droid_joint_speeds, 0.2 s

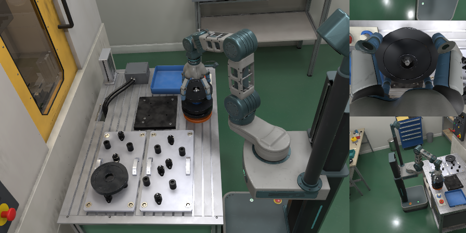R joints 43 4 -2 120 0 62 -93, 382 -333 164, 0 0 -100, 69 72 0, 153, tips 0 -88 157, 87 0 159, 0 85 158, -86 0 158. Torso joints 590. Base. Camera 304 899 1203, 11 -70 -70, -99 -7 -9

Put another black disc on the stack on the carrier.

[0.00, 0.00, 0.03, 0.07, 0.00, -0.10, 0.00, 0.13, 0.000, 0.000, 0.000, 0.000, 0.000, 0.000, 0.000, 0.000, 0.000, 0.000, 0.000, 0.000, 0.000, 0.000, 0.000, 0.00]
